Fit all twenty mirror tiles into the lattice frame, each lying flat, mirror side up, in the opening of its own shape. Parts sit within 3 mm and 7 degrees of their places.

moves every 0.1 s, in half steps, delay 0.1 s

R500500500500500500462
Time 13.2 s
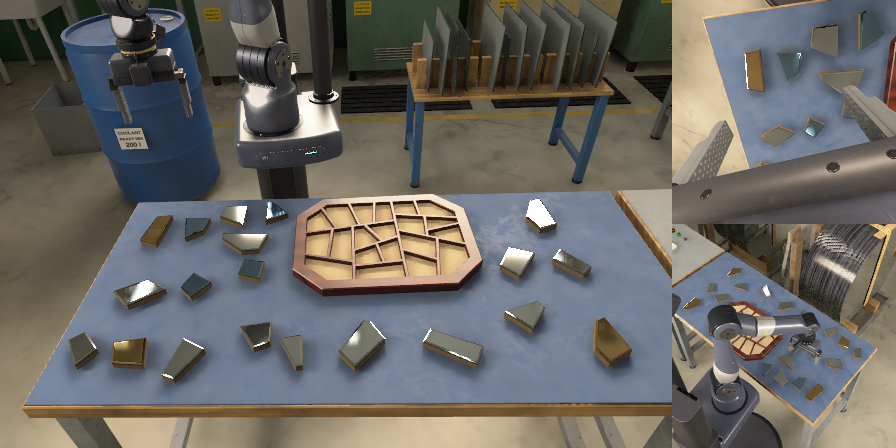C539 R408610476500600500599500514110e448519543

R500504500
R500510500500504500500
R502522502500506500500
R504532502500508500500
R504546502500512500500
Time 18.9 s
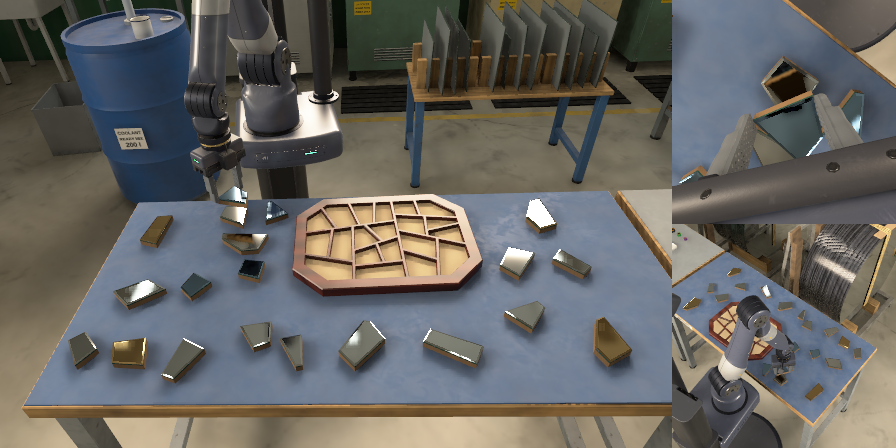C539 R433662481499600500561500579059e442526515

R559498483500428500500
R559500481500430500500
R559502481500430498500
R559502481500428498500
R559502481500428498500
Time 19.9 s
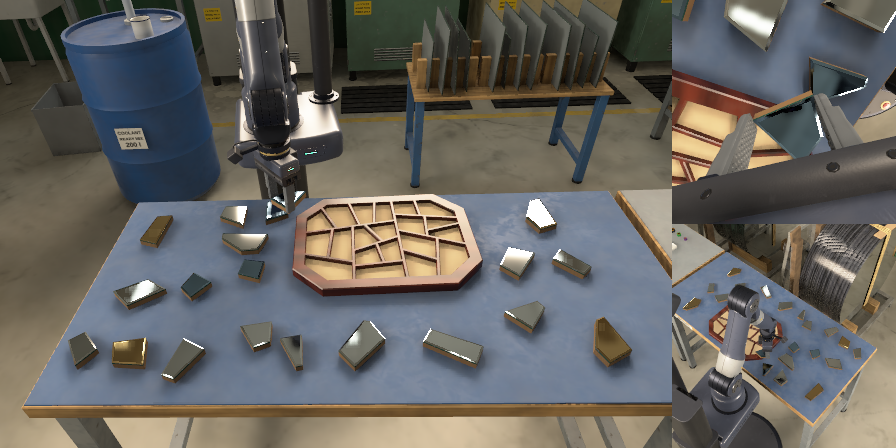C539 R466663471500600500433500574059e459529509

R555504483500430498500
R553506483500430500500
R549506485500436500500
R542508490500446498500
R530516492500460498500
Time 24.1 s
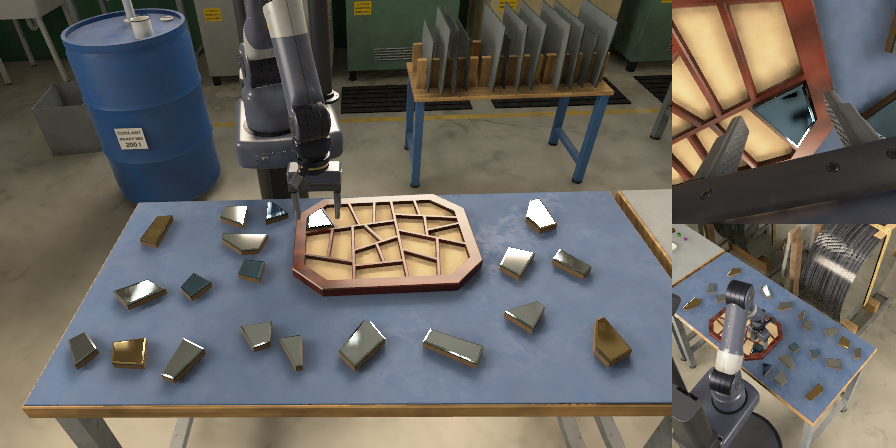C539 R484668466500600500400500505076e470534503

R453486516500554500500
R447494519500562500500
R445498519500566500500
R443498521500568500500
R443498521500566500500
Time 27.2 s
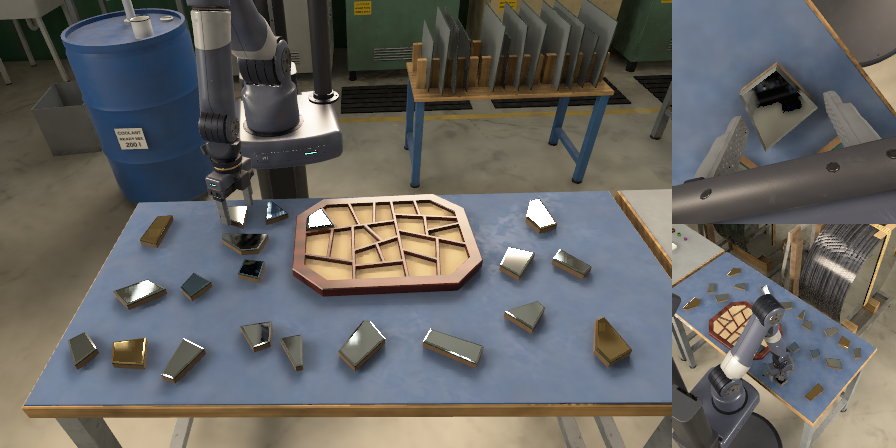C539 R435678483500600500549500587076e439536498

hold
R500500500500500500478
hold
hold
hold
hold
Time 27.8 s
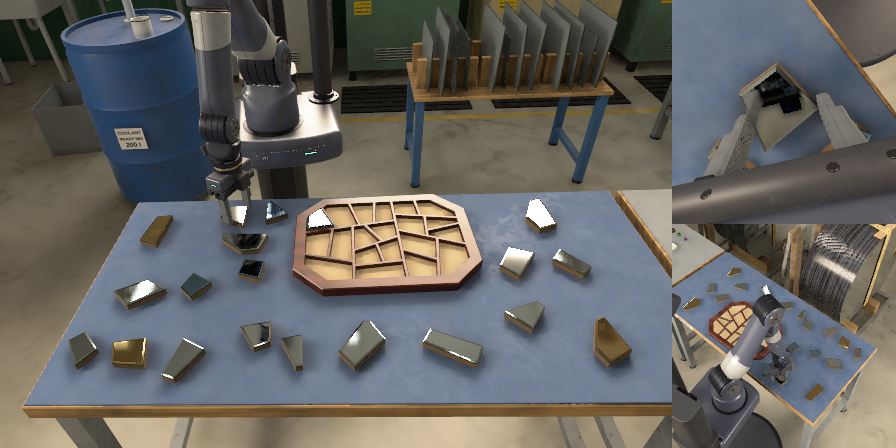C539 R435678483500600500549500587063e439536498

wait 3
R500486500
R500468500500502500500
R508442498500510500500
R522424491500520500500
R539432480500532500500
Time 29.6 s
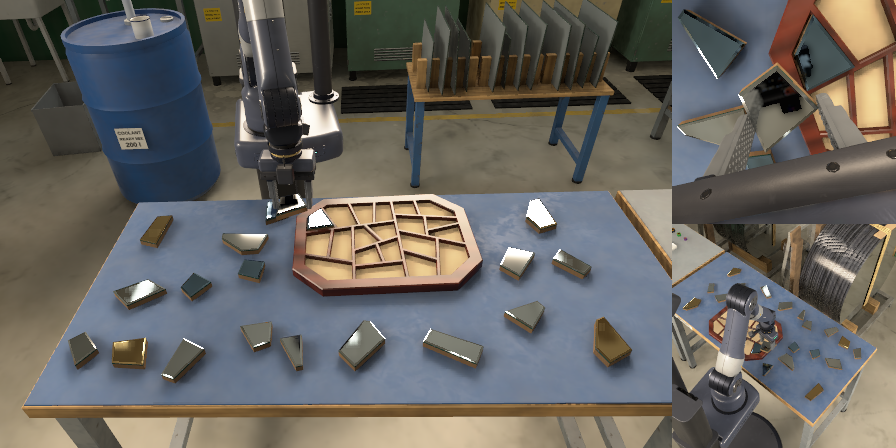C539 R473660463499600500599501487063e463530507

R578504456498572498500
R578502456498572498500
R582502458500574498500
R580500460500574498500
R578500462500572500500
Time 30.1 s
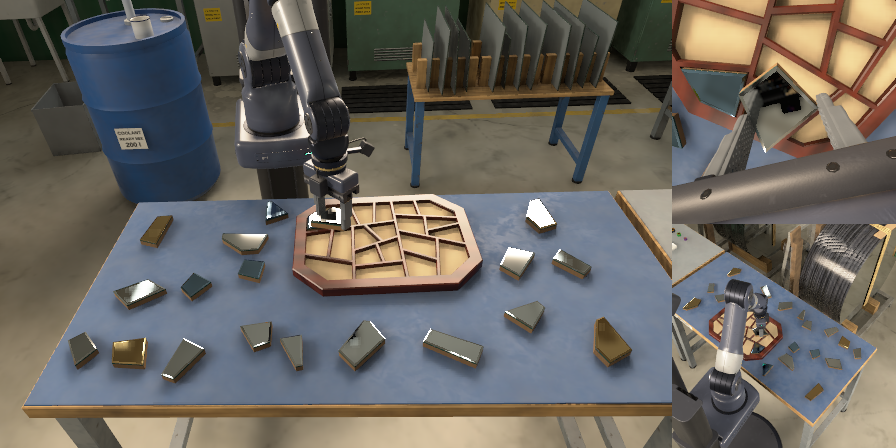C539 R496661451500600500567501426063e475537500

R580500460500572500500
R584502460498572500500
R582504460498572498500
R578506462498570498500
R568506464500564498500
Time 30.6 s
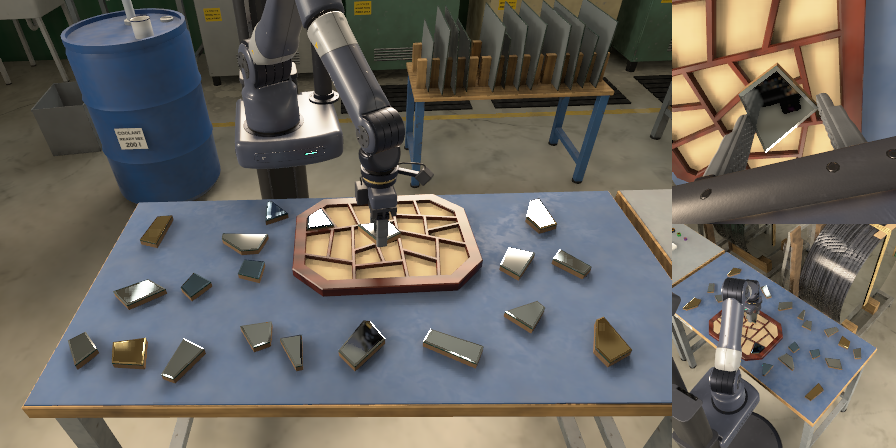C539 R519662440500600500505500400063e487547494

R556506469500554500500
R543518476498542500500
R533528484498530498500
R520526491500518498500
R510518493500510500500
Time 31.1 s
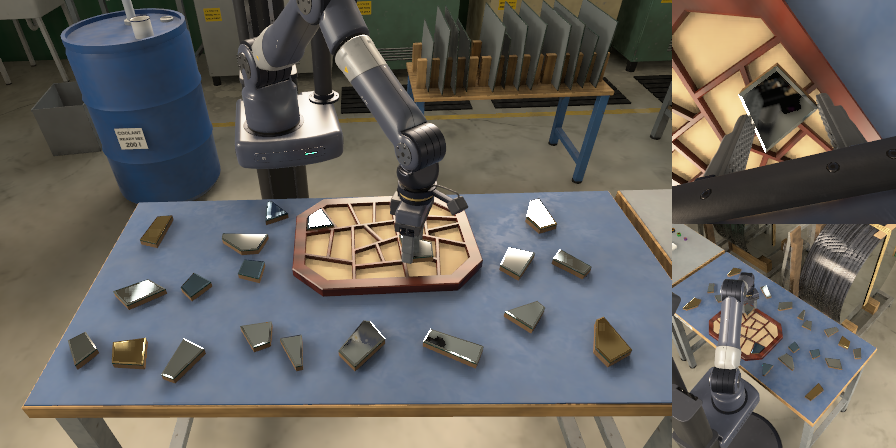C539 R534667432500600500459500409063e495558488

R502508498
hold
hold
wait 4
R498496502
hold
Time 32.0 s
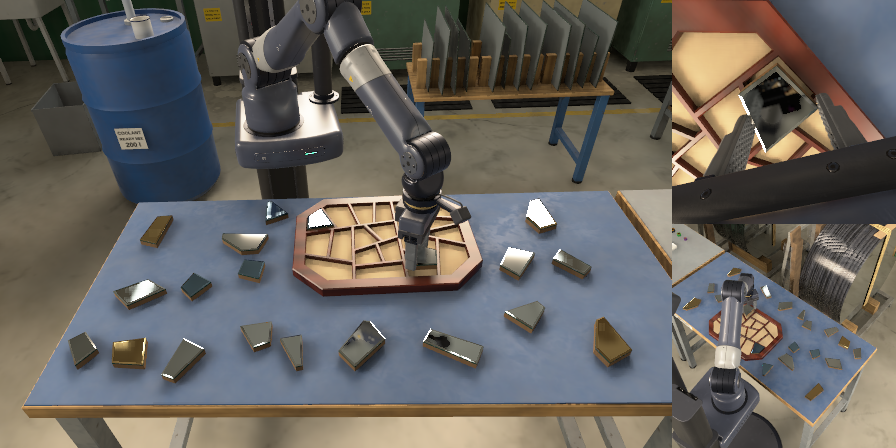C539 R535670431500600500455500410063e496561487

hold
hold
R496506502
R496514500
R496518500
R498518500
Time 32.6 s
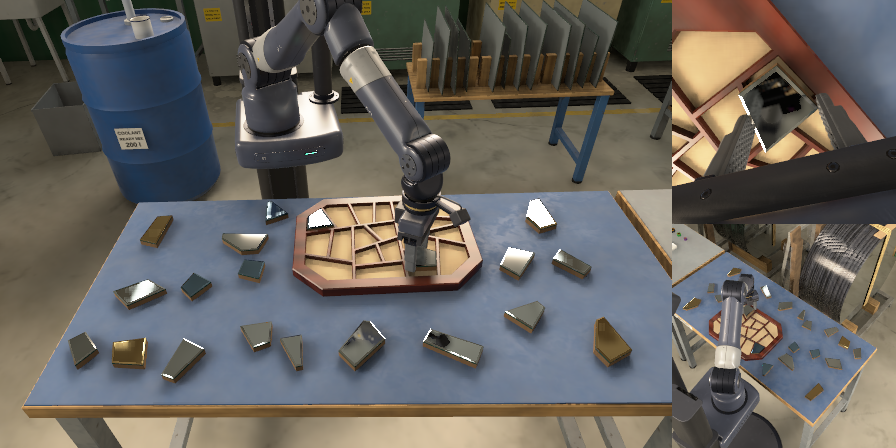C539 R535671431500600500455500410063e497562487

R498516500
R500510500
R498504502
hold
R498498502
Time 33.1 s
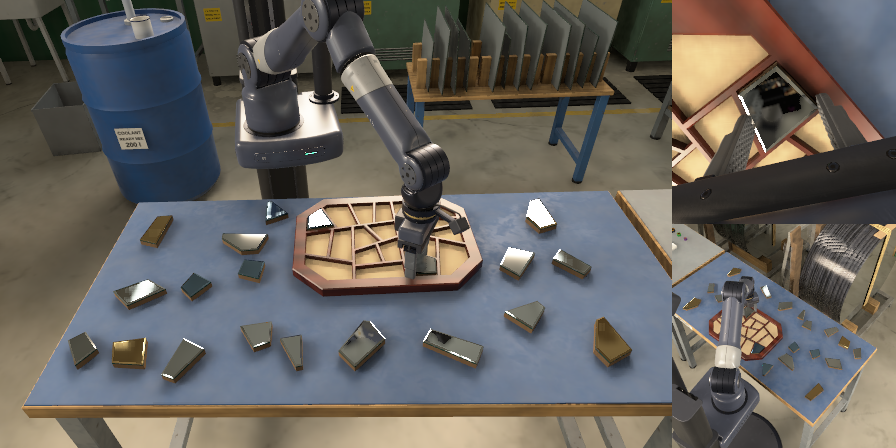C539 R535675430500600500455500410063e497564485

hold
R498498502500500500514
R498498502500500500507
hold
hold
hold
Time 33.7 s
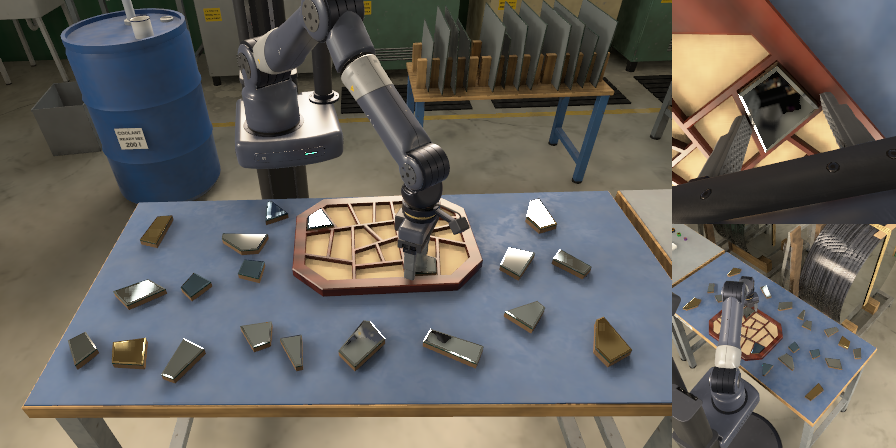C539 R535675431500600500455500410070e497564485

hold
R498486502
R500472500
R502462498500492498503
R504462496500482498500
R505468490500470500496
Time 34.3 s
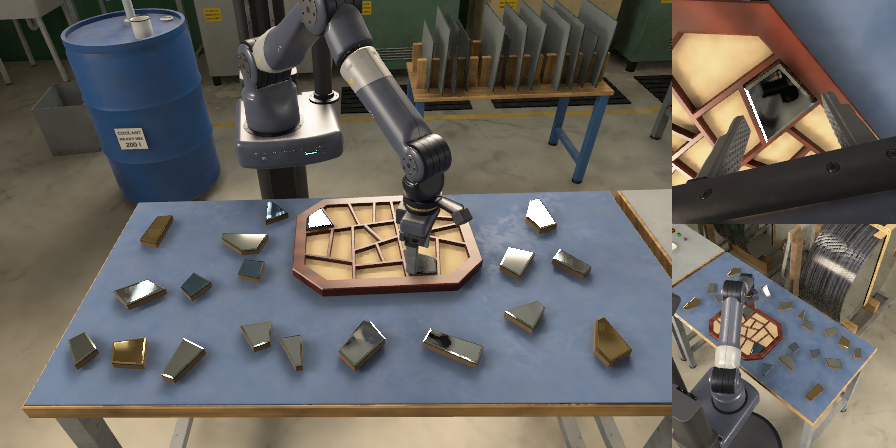C539 R536670430500600500459500409073e497562487

R509474486500458500500
R511484483500448500500
R513492479500438500500
R513496477500436500500
R511498479500436500500
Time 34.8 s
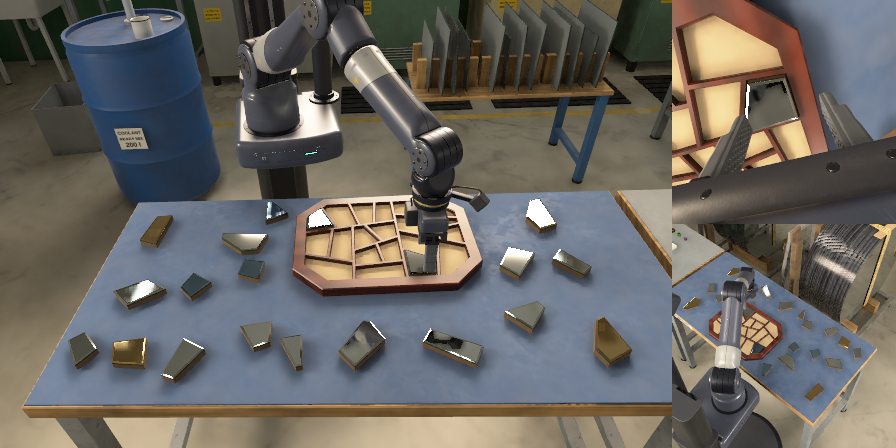C539 R539665425500600501505501400069e497563486

R511498479500434498500
R511500479500434498500
R511498479498436500500
R513498479498436500500
R513498477500434500500
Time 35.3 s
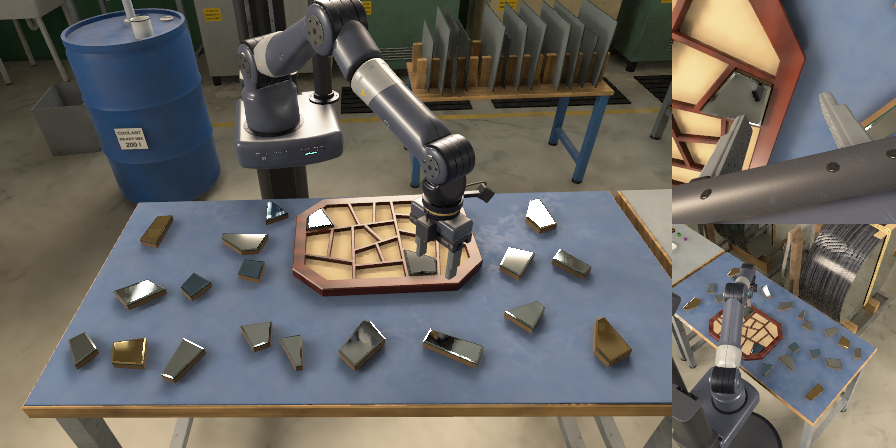C539 R543665419500600500562500422069e499570483

R513500477500436500500
R511500481500442500500
R509500486500452498500
R505504488500464498500
R504506492500474500500
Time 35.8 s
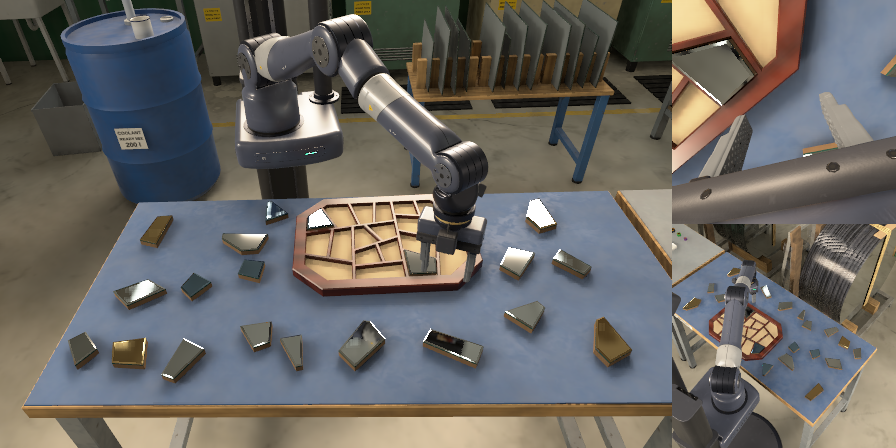C539 R546666413500600500593500464069e501579480

R502504494500482500500
R500502498500490500500
hold
R498498500
hold
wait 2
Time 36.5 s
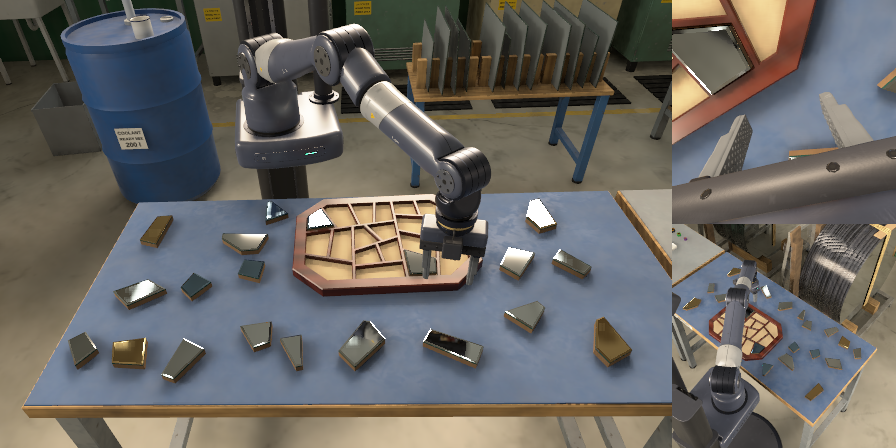C539 R547667412500600501597500476069e502583479

R498498502 B501505499
B504514496
B506524494
B509532492
B511541489
B513548487
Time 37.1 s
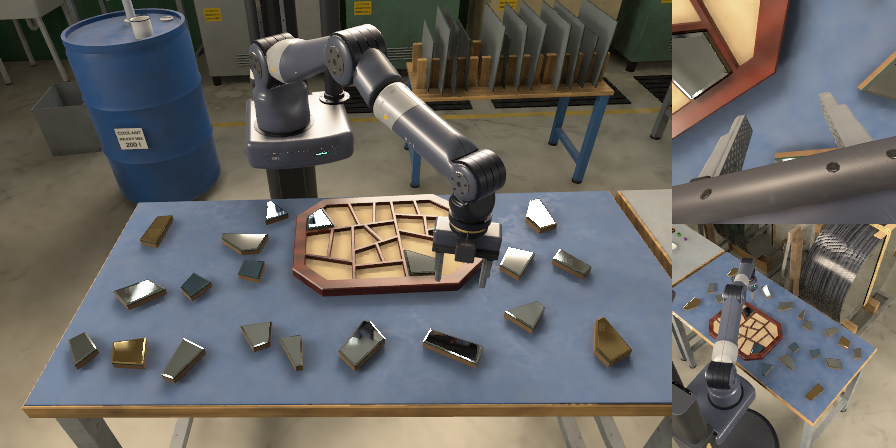C539 R554667409500600500597500474069e510583477

B514554486
B516558485
B518563483
B518564483
B517564483
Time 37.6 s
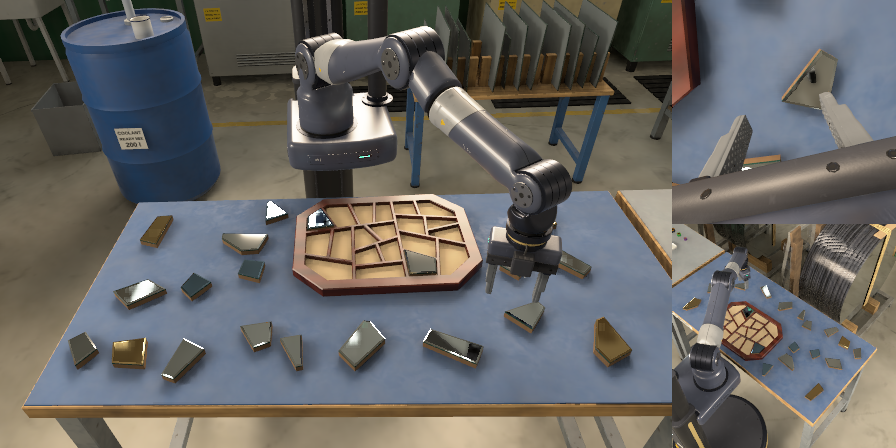C539 R576667399500600501595500469069e536583469

B517564483
B517561484
B516558485
B514551486
B513546487
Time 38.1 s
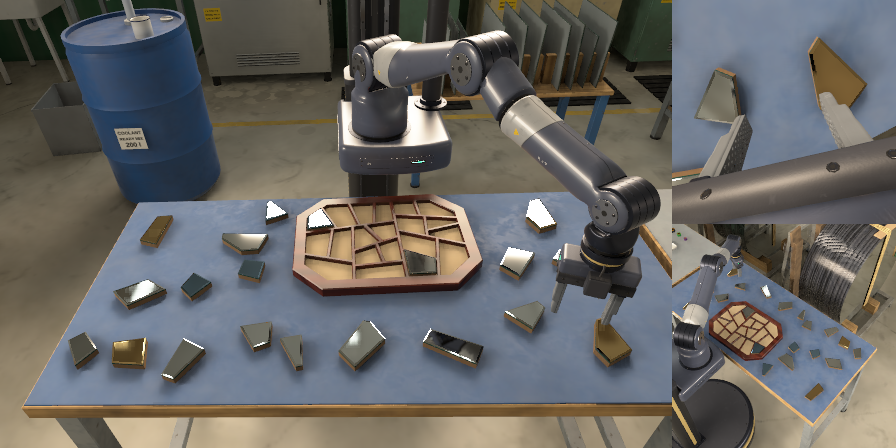C539 R601667387500600501593501463069e565583459

B510537490
B507528493
B505520495
B503510497
hold
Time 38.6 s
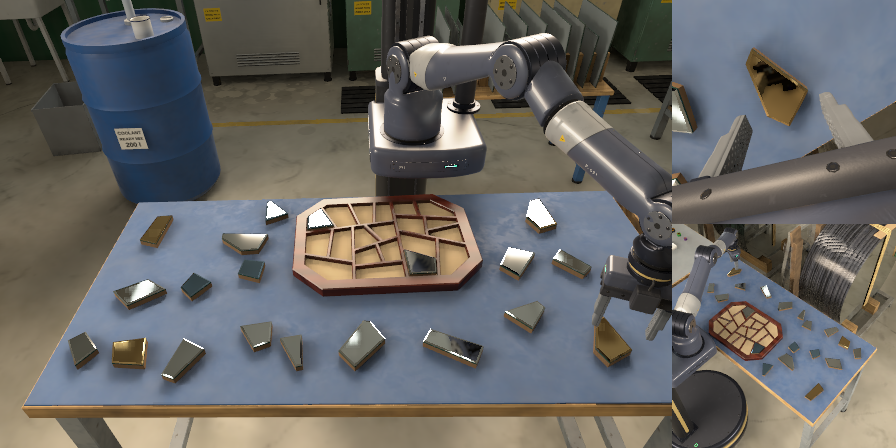C539 R614667379500600501591500459069e580582453

hold
hold
hold
R498514504
R498530506500498500500
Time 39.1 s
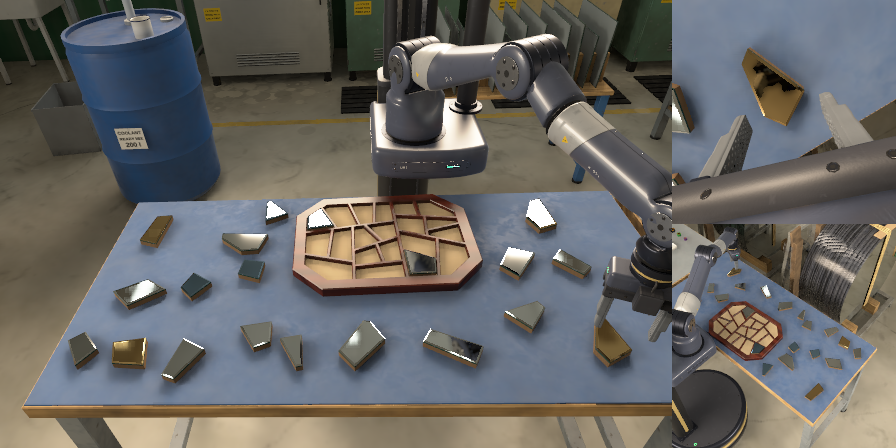C539 R614667379500600501591500459069e581582452

R498540506
R496542504
R496534504
R496520502
R498508502
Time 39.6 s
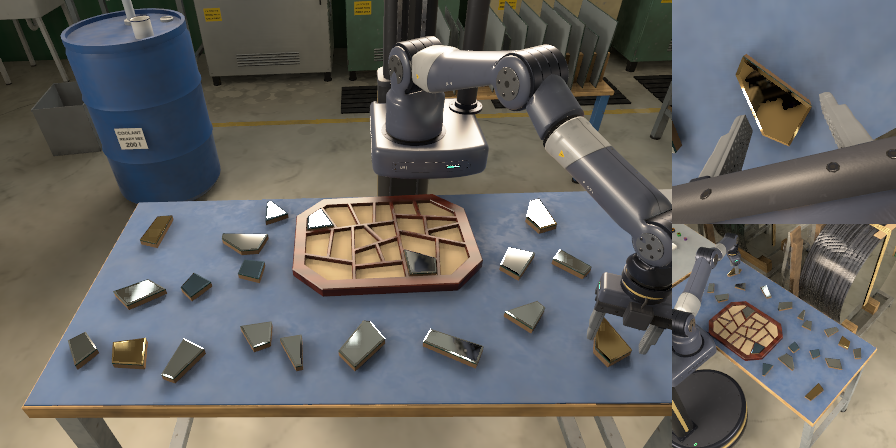C539 R613677380500600501592501460069e581587451

hold
hold
R498498502500500500478
hold
hold
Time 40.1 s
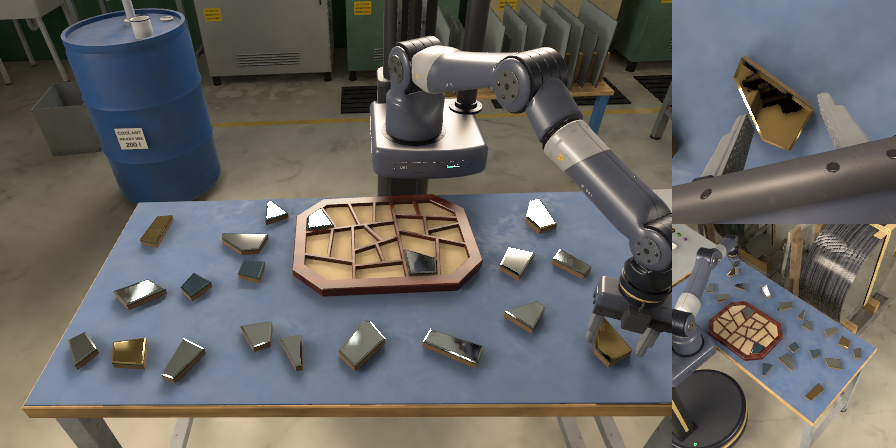C539 R613678380500600501592501460061e581588451

hold
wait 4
R500484500
R498466502
R489438515500508500500
R478420531500518500500
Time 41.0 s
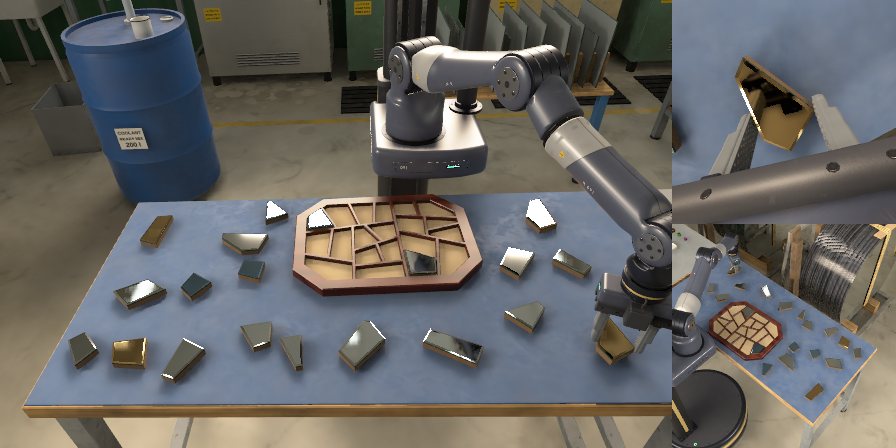C539 R613675380500600501592501460055e581586452

R463424552500528500500
R452448573500538500500
R439472589500550500500
R429488604500558500500
R426498610502562500500
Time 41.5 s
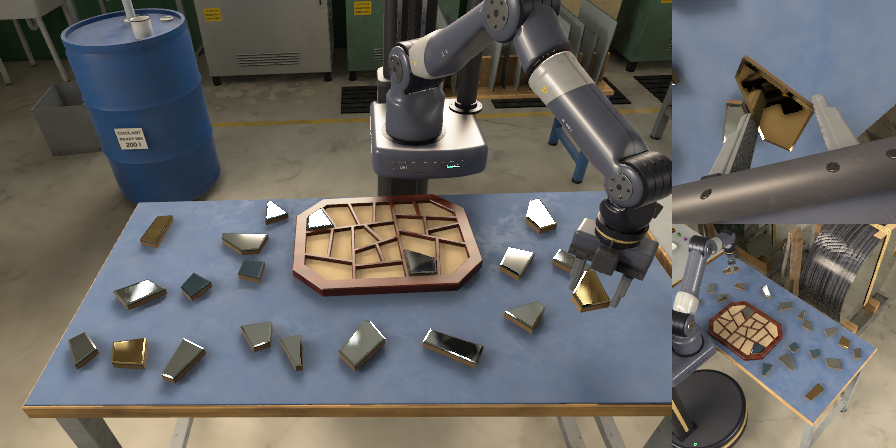C539 R603660395500600500575500434055e574558463

R428500610502562500500
R428500610502560500500
R428498610502560500500
R424498612502562502500
R424500610502562502500
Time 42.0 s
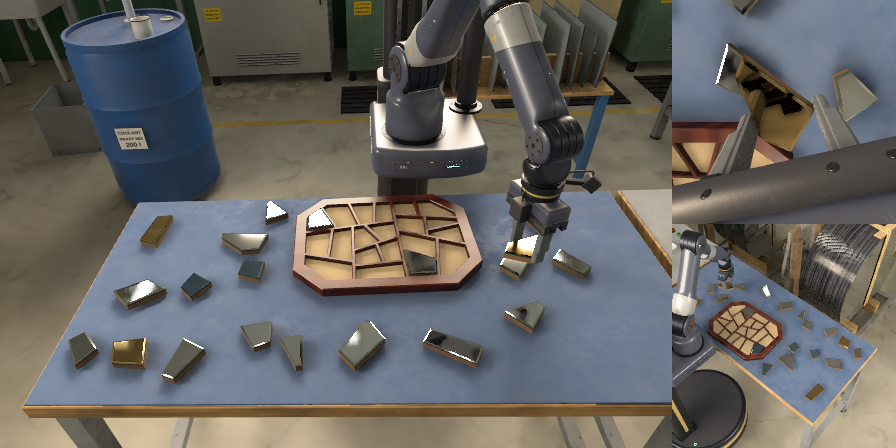C539 R583660425501600500525500403055e564538478

R426502610500560500500
R428506612500560500500
R428508612502562500500
R431510606502560502500
R439510595502554502500
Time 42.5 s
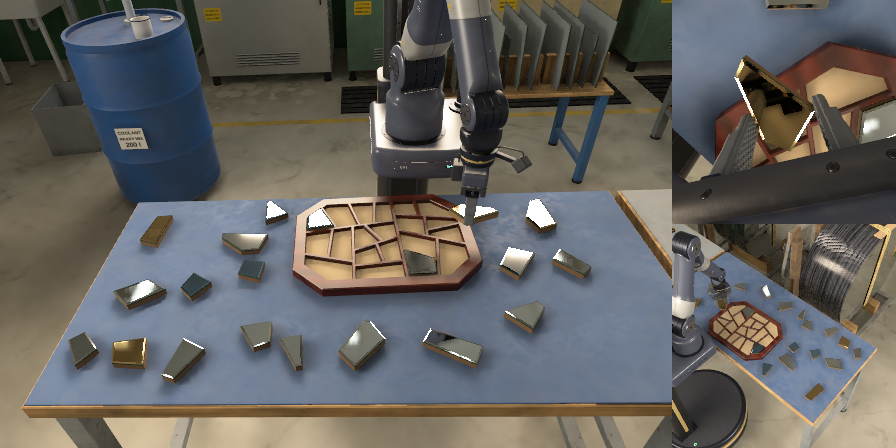C539 R563661455501600500467500406055e554527493

R450510581500544500500
R461520562500534500500
R470530546502524502500
R481530527502514502500
R489520517500508500500
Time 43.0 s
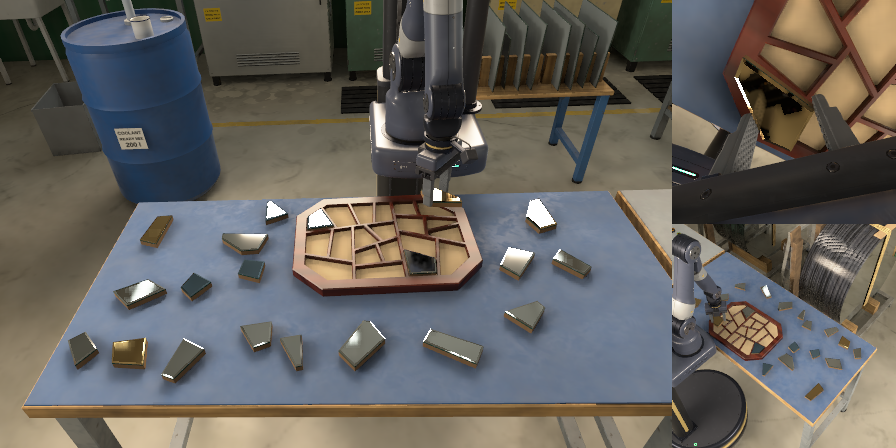C539 R550666475501600500434500425055e548526496

R494510508
hold
R500500500500500500500
hold
hold
R498508502
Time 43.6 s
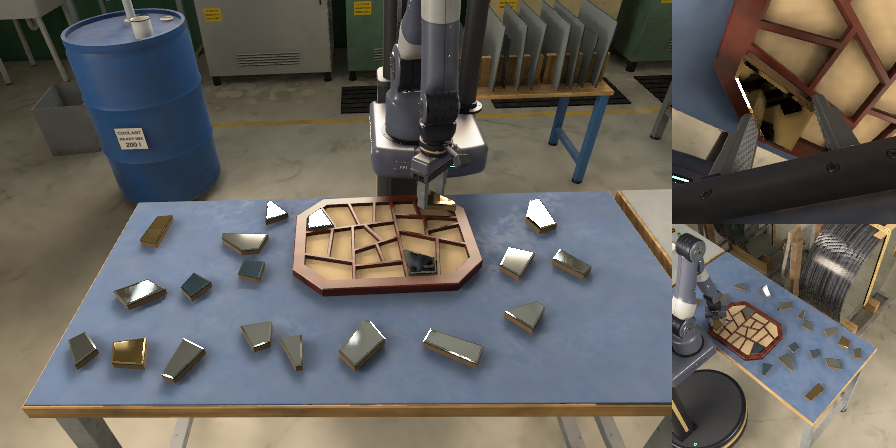C539 R549669478500600500431500428055e548527492

R500516502500502500500
R500520502
R500520502
R500518502
R500512502
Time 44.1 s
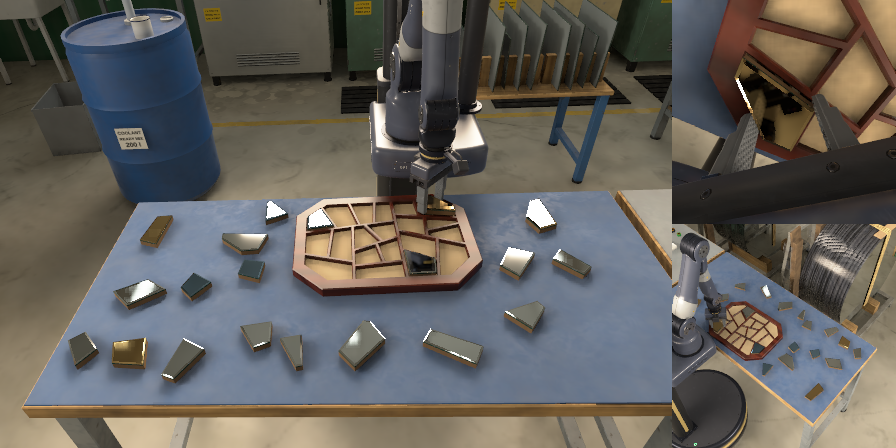C539 R549674478500600500430500428055e548531486

R500506500
hold
hold
R500500500500500500514
R500500500500500500507
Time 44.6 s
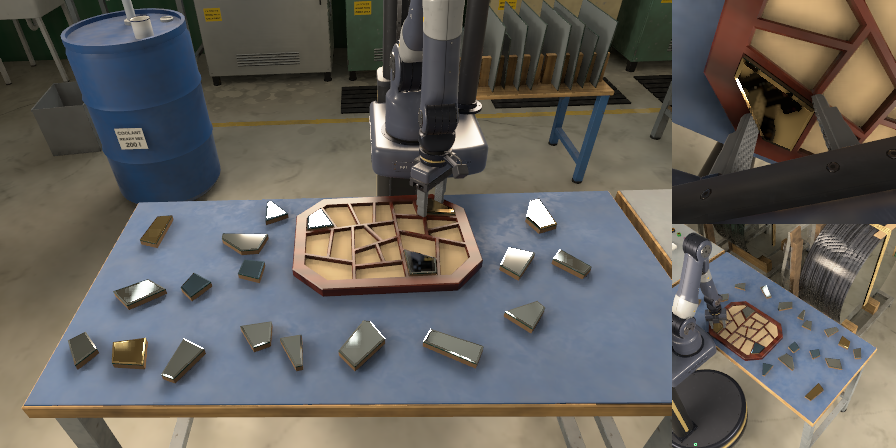C539 R549675478500600500430501428055e549532483

hold
R498500502
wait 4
R500500500
hold
R500502500
hold
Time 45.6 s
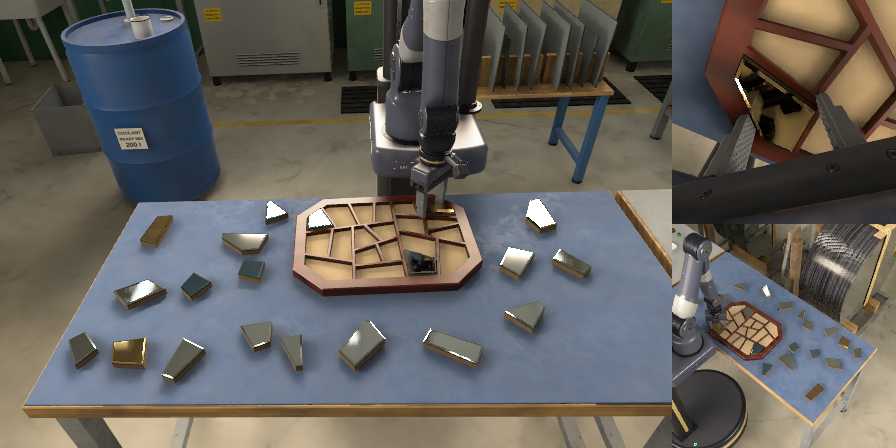C539 R549676478500600500430501428062e549532483

R500500500
hold
R500498500
R500488500
R502474500500498500506
R508462498500492500500
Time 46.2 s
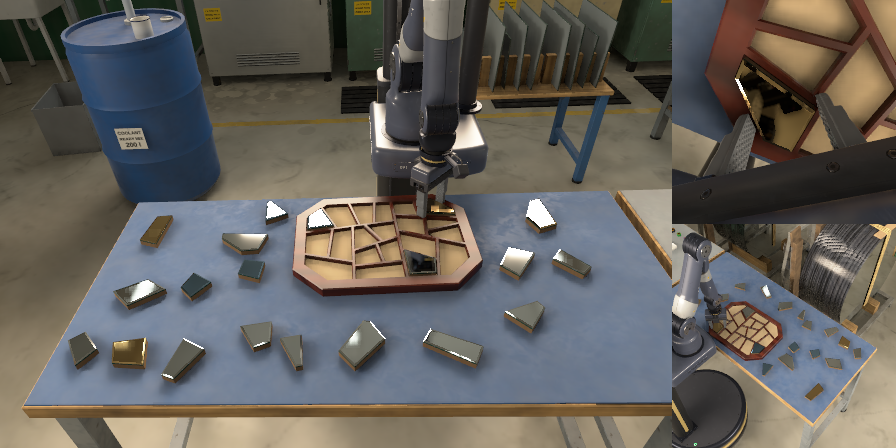C539 R550675478500600500430501428062e549532484

R516456493500482500500
R525460489500468500500
R535470486500456500500
R545484482500444500500
R553494477500434498500
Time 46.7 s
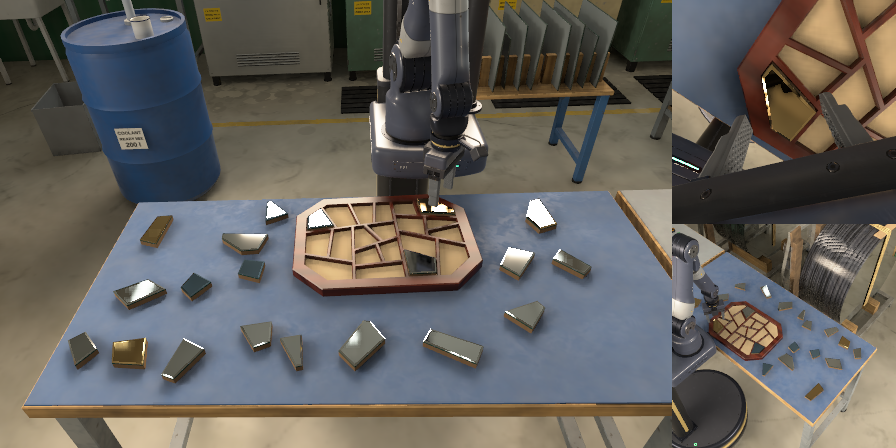C539 R555665475500600500449500414068e551525499

R555500479500432498500
R555500483500432500500
R557500485500432500500
R559502487500432498500
R559502487500432498500
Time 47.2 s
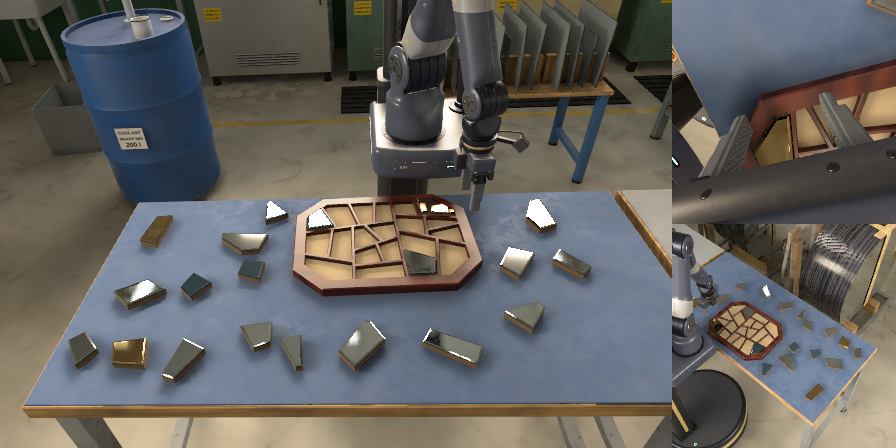C539 R571664470499600500511500401068e559526497

R560500491502432500500
R562500495500432500500
R562500499500432498500
R560502501500432498500
R560504501500432498500
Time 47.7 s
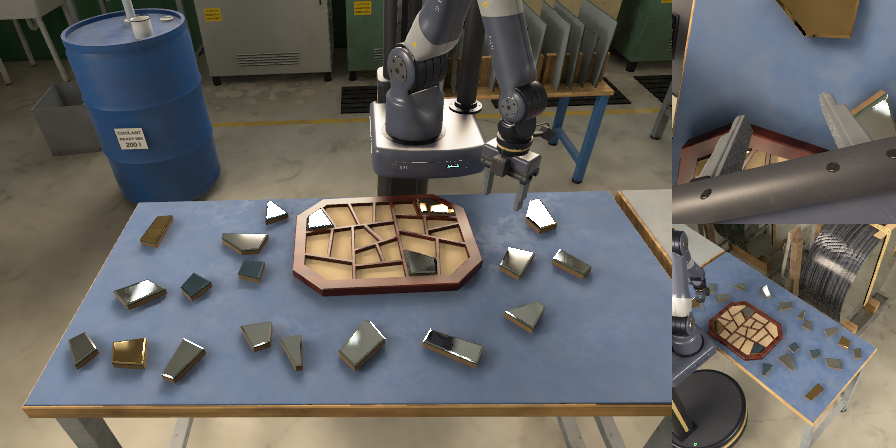C539 R588665468499600500569501428068e569529497

R558506505502432500500
R556506507502432500500
R553506509500440498500
R545506510500450498500
R532512508500462498500
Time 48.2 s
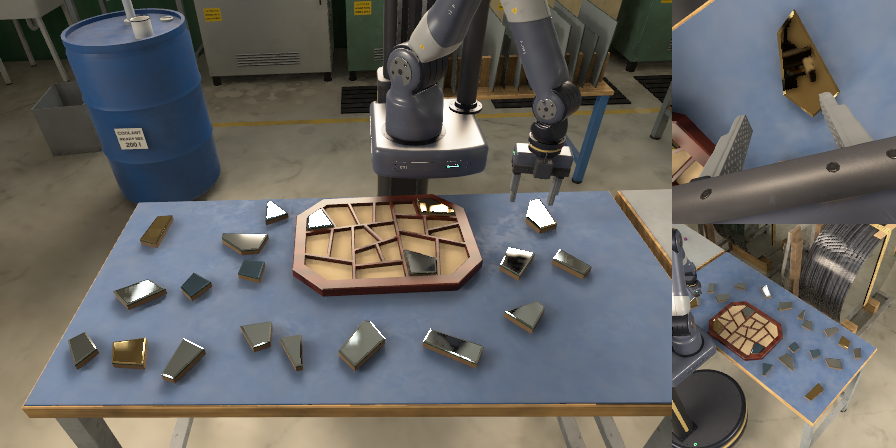C539 R604666469499600500599501483068e578532497

R520520505500472498500
R512520503500482500500
R506514502500490500500
R502506500
hold
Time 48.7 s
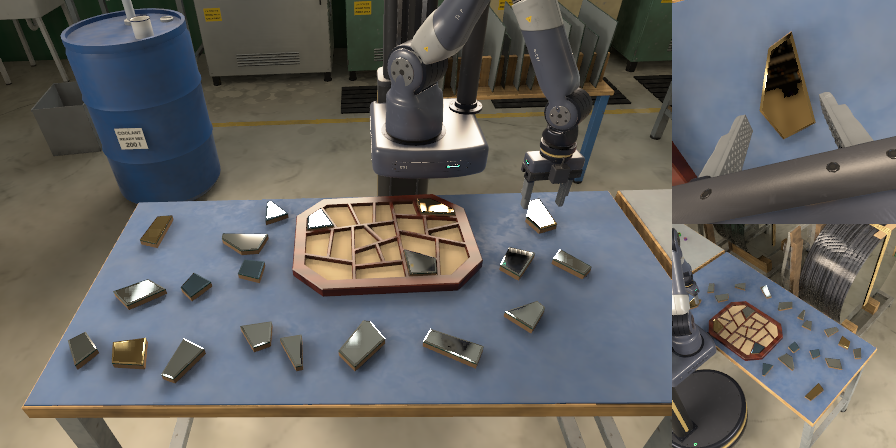C539 R610671470499600500600501508068e584536495

R498500502
hold
hold
hold
R496508498
R496520496
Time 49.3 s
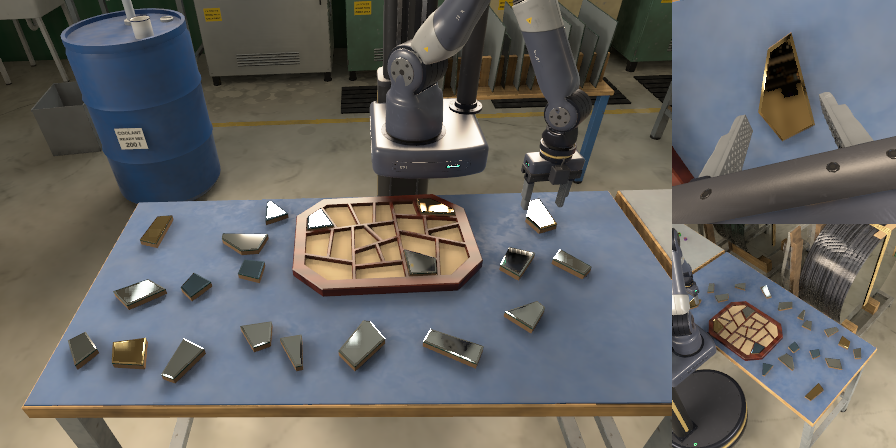C539 R610671470500600500600500508068e584536495

R496524498
R496524500
R496520500
R498514500
R498506500
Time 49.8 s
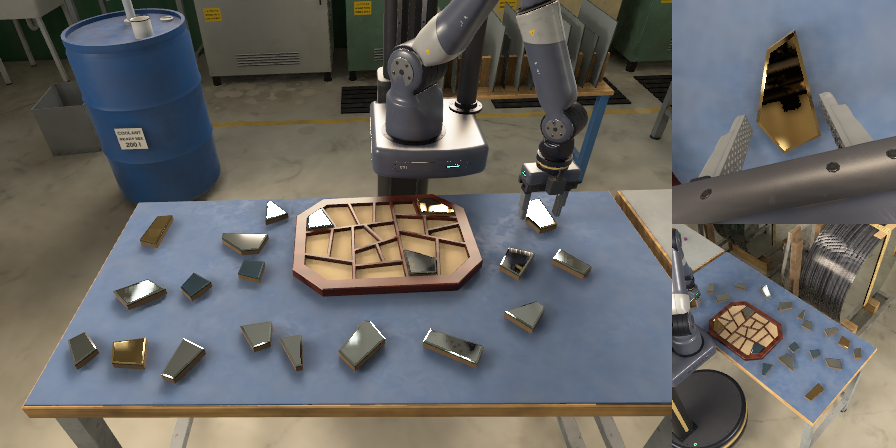C539 R610678469500600500600500508068e587540491

hold
hold
R498500500500500500478
hold
hold
R498498502
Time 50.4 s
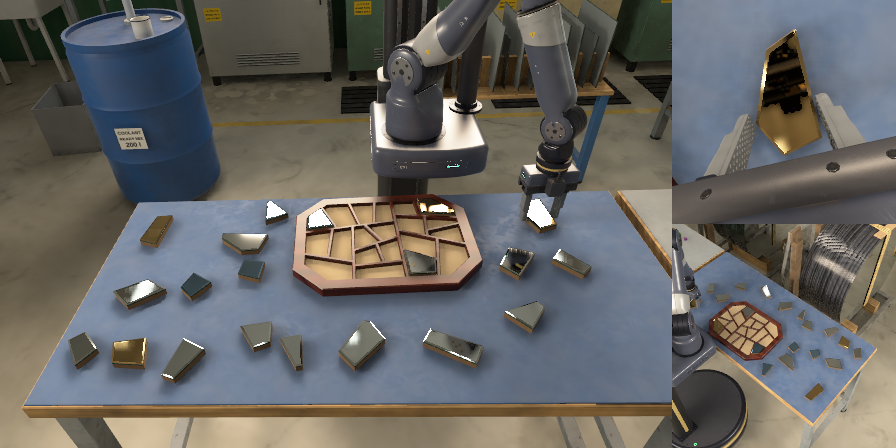C539 R610678469500600500600500508057e588541490

hold
hold
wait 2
R498486500
R496468498
R482440495500494500500
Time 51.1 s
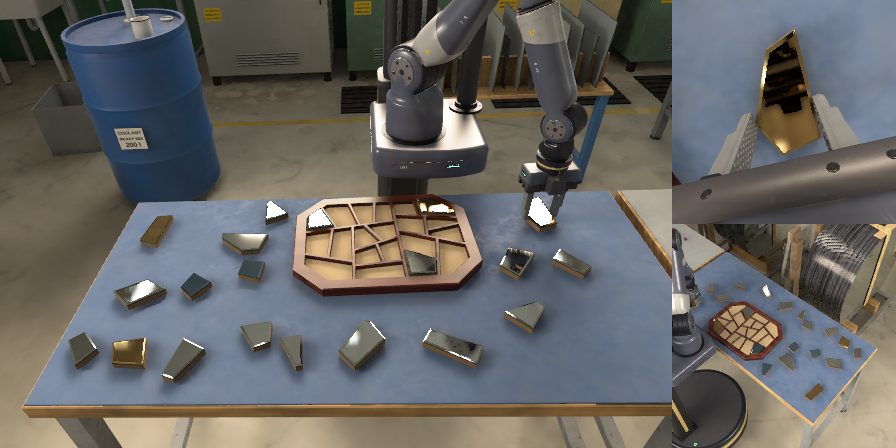C539 R610676469499600500600501508056e587540491

R463422490500490500500
R439430481500482500500
R414450472500474500500
R390472464500468500500
R372490461500464502500
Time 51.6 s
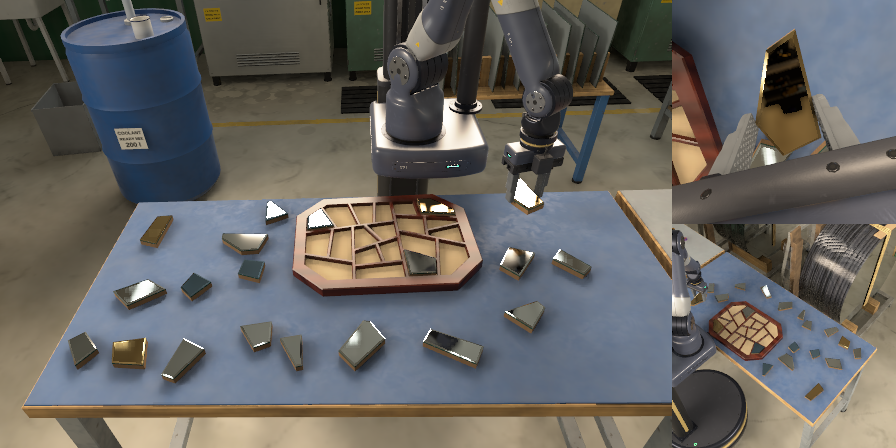C539 R594660464500600500597500524056e571529498

R368498459500462502500
R369500455498460502500
R367502455498460502500
R367502455500462502500
R365502455500462502500
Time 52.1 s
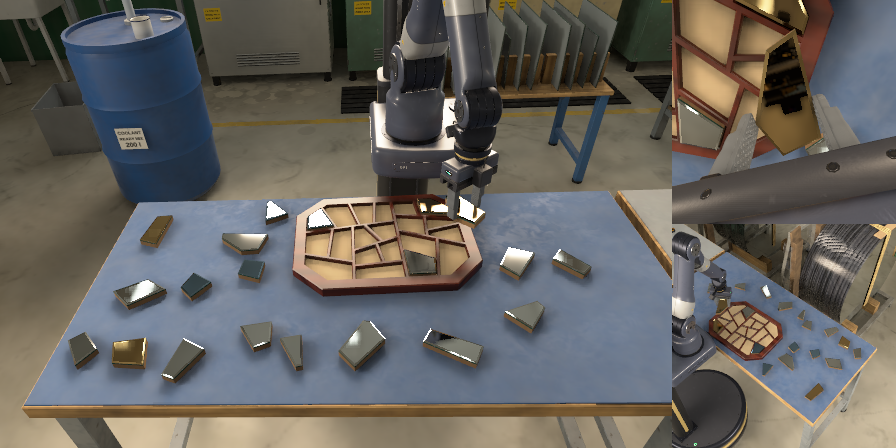C539 R559660452500600500582499557056e553527494

R365504455498460502500
R367508455498460502500
R367512453500460502500
R367512453500460502500
R371510455500462502500
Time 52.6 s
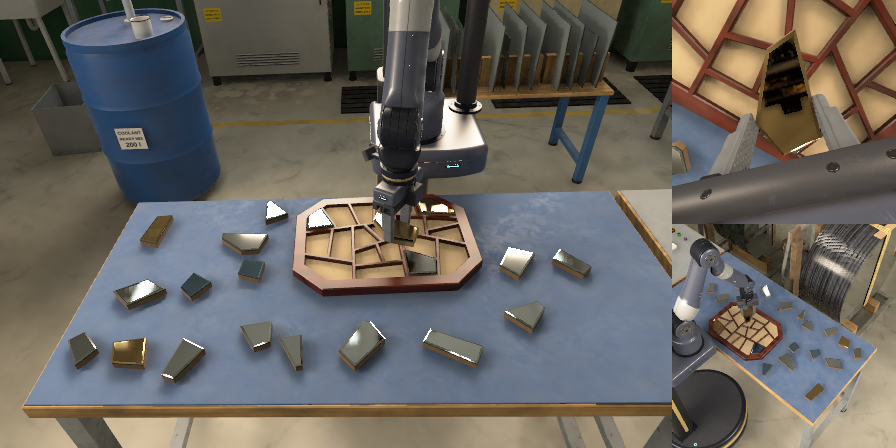C539 R523662440501600501555499583056e535531486

R384510460498466502500
R400512465498470502500
R423522474500478502500
R443532483500484502500
R463530490498490502500
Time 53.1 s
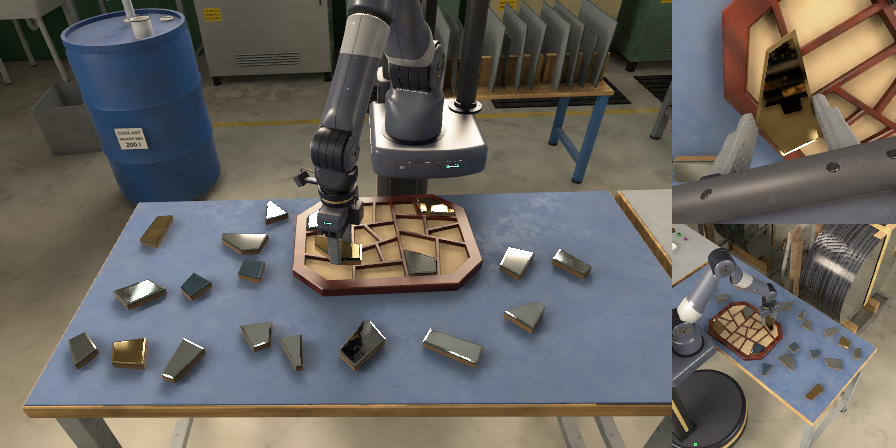C539 R496666431500600500531500595056e519540478

R480518497498494500500
R492508500
hold
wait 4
R502498500
hold
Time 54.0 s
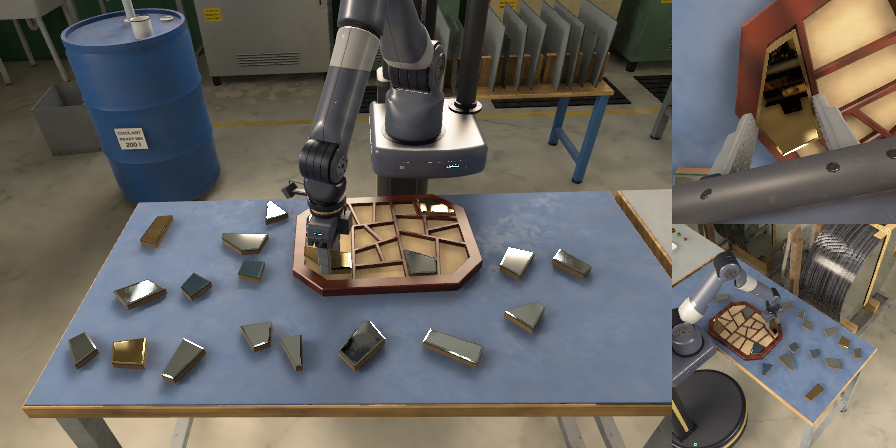C539 R492670430500600499527501596056e515544476

hold
hold
R500506502
R500514504
R500520502
R500520502
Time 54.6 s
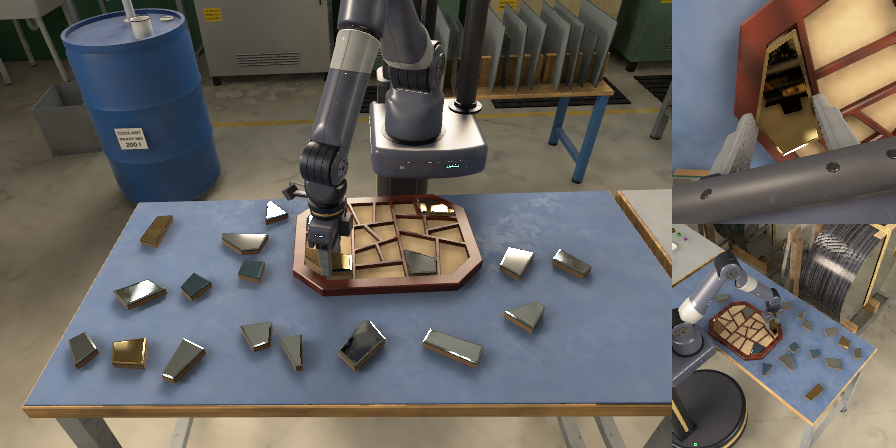C539 R492672430500600499527501596056e515545475

R500516502
R500510502
hold
hold
R500500500500500500514
